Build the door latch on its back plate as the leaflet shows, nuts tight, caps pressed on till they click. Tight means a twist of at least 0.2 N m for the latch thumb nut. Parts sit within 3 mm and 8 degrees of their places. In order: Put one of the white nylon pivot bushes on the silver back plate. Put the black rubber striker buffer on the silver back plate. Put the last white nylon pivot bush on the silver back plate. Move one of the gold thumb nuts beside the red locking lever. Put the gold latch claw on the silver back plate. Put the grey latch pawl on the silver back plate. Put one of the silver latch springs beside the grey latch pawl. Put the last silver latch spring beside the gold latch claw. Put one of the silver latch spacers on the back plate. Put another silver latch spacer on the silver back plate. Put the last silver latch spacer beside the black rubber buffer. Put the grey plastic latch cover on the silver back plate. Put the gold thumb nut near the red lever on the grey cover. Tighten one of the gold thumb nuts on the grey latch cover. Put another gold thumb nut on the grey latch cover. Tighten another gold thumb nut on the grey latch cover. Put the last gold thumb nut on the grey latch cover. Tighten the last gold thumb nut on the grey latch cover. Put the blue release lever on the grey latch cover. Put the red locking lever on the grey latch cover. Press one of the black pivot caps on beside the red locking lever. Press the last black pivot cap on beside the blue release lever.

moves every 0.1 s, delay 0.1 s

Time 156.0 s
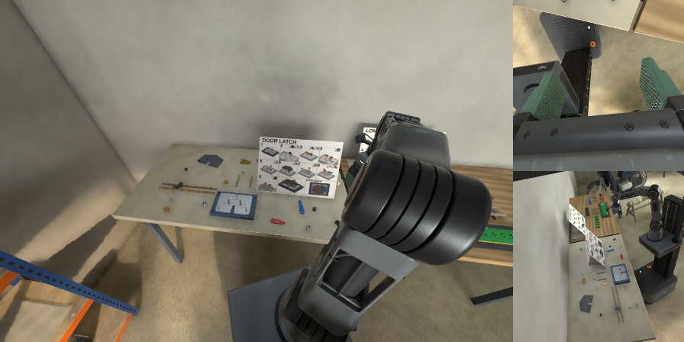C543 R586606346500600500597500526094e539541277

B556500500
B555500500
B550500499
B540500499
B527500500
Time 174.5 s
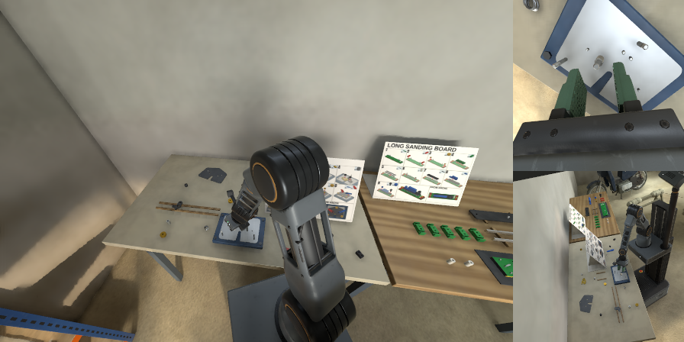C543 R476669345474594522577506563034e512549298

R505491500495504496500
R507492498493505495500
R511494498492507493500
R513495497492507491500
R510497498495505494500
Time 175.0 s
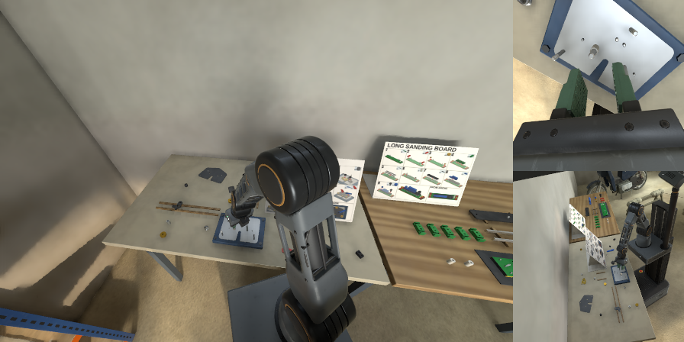C543 R480665344485598513584506555034e514547295

hold
hold
hold
R510501498497501497506
R522502495494503494500
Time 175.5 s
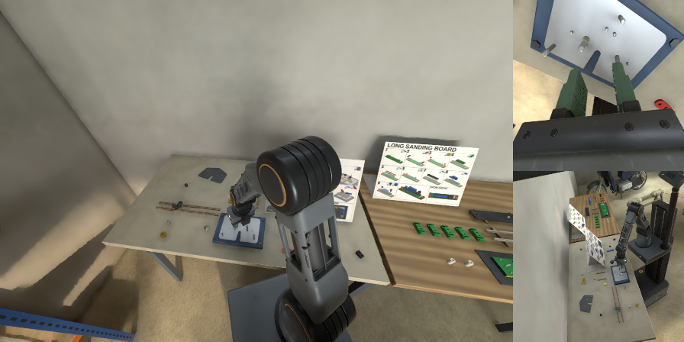C543 R484664344490599509586504551034e515547295

R536502493493508493500
R547503491493513493500
R550505490495518495500
R550507491498522498500
R551506491500523499500
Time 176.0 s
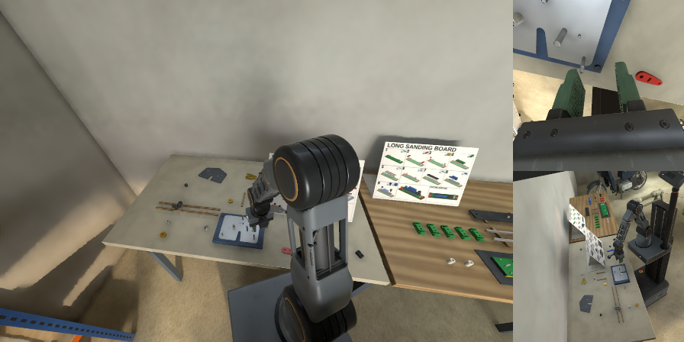C543 R508667339500600500597500526040e522546295

R553504491500523499500
R553504492500523499500
R553505493500523500500
R553506494500523500500
R554507494500524499500
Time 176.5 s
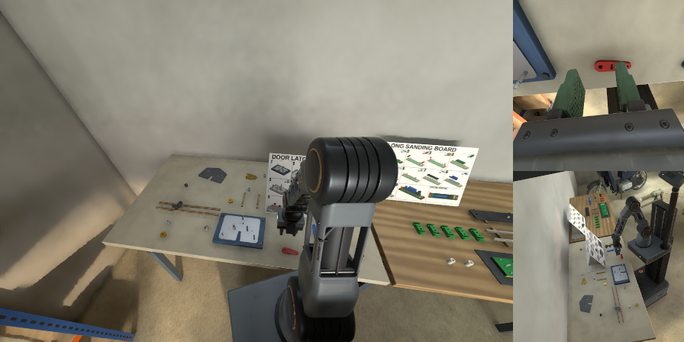C543 R536669335500600499599500483040e534545295

R554507494500524499500
R553507493500523499500
R551507491500523499500
R550508490500523499500
R551508489500523499500
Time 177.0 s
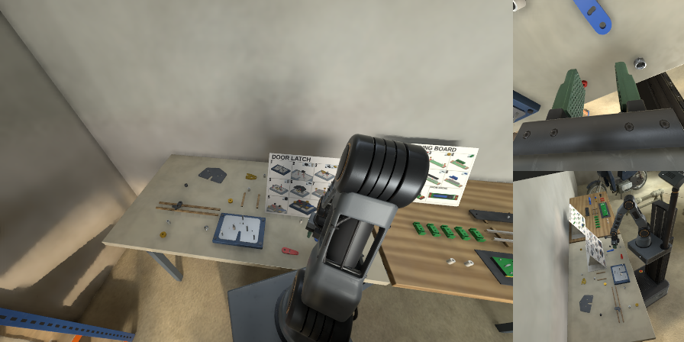C543 R565673331499600499582500442040e548548297

R553508488500523499500
R552508487500524499500
R550507488500523499500
R549507489500519499500
R548507490500515499500
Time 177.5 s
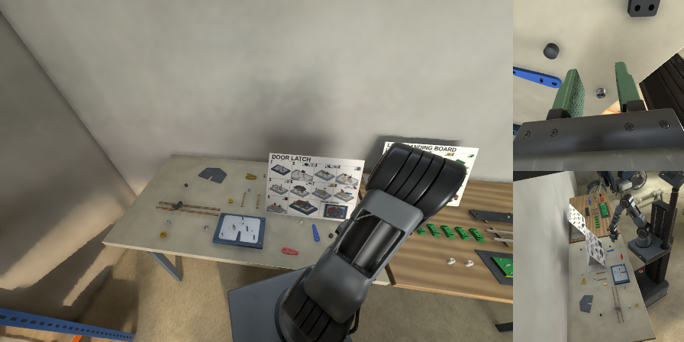C543 R592678324499600499551500414040e564553297

R540510492500509499500
R529512494
R517511497
R508508498
R502505499
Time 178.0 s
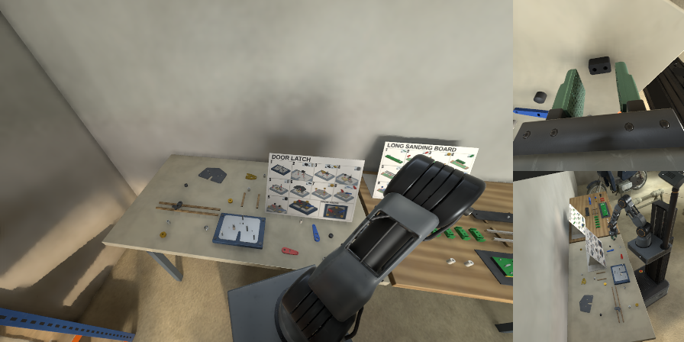C543 R606683321500600499544500410040e573559297

hold
hold
hold
R500501500
R499504500500501500500
R499506500
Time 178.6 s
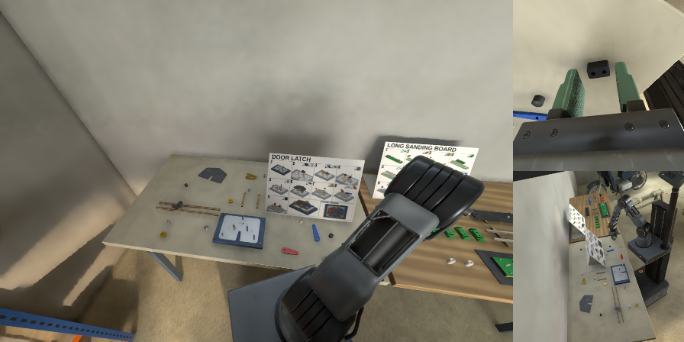C543 R606684321500600499544499410040e574560298

R499506500
R500506500
R500506500
R500506500
R500506500
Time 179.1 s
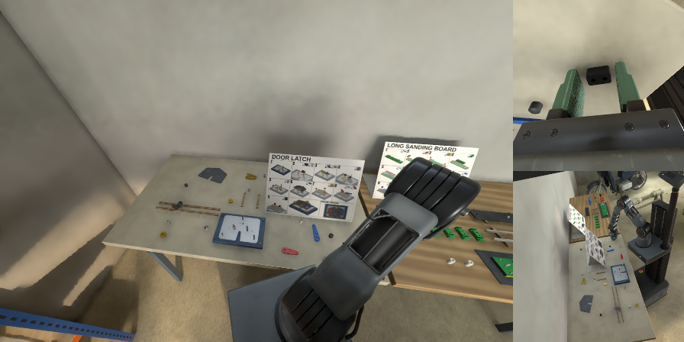C543 R606688321500600499544499410040e576562299

R500506500
R500504500
hold
hold
R500500500500500500460
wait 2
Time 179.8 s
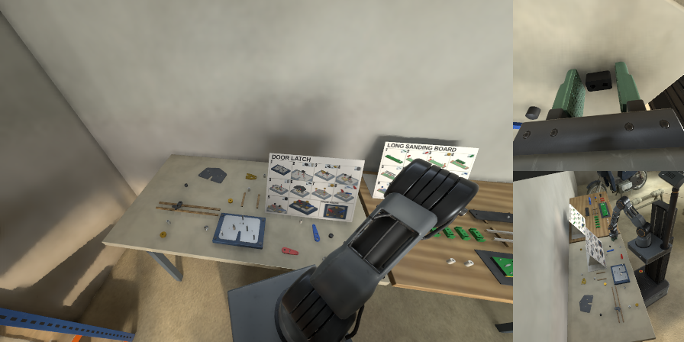C543 R606690321500600499544499410039e577563300

hold
hold
hold
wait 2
R500490500
R497479501
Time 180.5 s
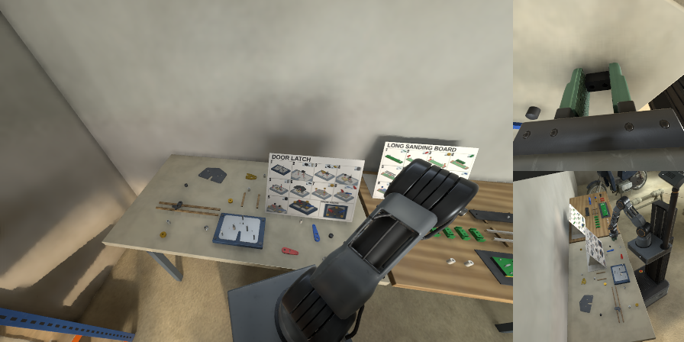C543 R606689321500600499544499410027e576562299

R486474503500499500500
R473475506500497500500
R461481510500492500500
R453489511500488501500
R449493513500487501500
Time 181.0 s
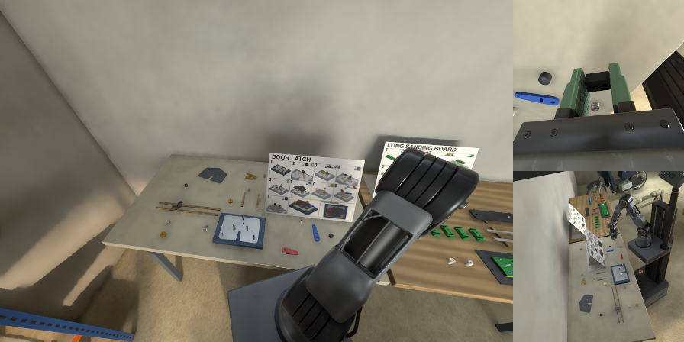C543 R592677324501600499551499414027e561552297

R447495514500486500500
R445495514500485500500
R446495514500485501500
R447495514501485501500
R447495514501486501500
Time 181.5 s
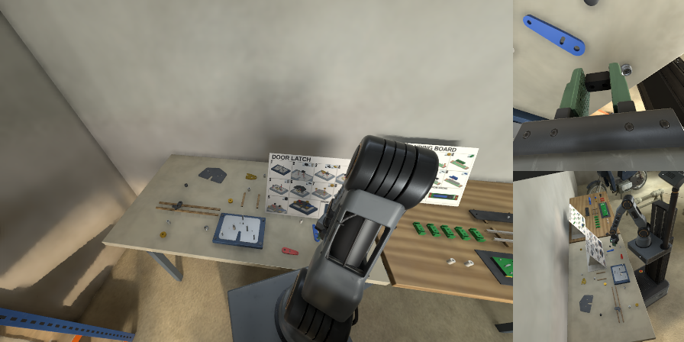C543 R563674331501600499573499431027e545548298

R447494515500486501500
R447494515500485501500
R447494515500485501500
R446495514500486501500
R447496516500486501500
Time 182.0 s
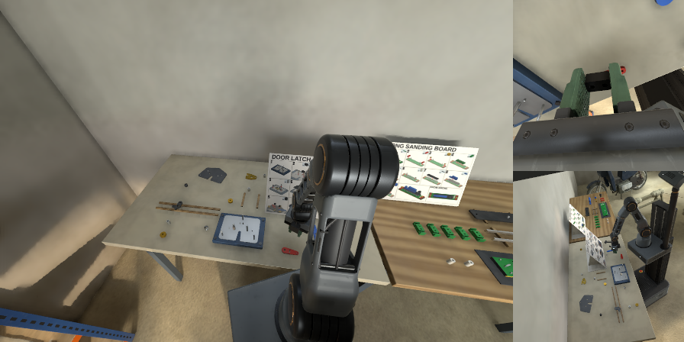C543 R534671339501600500589499454027e531546299

R447498517500485501500
R446498518500485501500
R445498517500486501500
R445499516500487501500
R447500514500489501500
